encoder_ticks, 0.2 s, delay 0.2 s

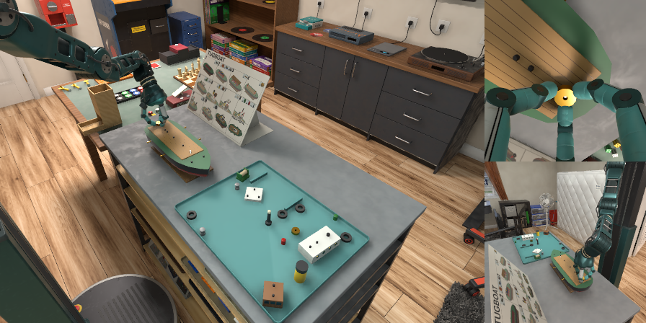R joints -39 47 31 -34 -99 -59, 499 256 935, 0 0 -100, -14 99 0, 20, tips 0 -19 152, 16 9 151, -15 9 151. Torso joints 827. Base. Camera 36 -767 1586, 52 58 -63, 74 -67 0
1609,2584,2400,1659,918,1379,20,0,-19,152,16,9,151,-15,9,151,827,0,0,2048

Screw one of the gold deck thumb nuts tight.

1596,2443,2677,1593,1027,1016,20,0,-19,151,16,9,151,-15,8,151,828,0,0,2048
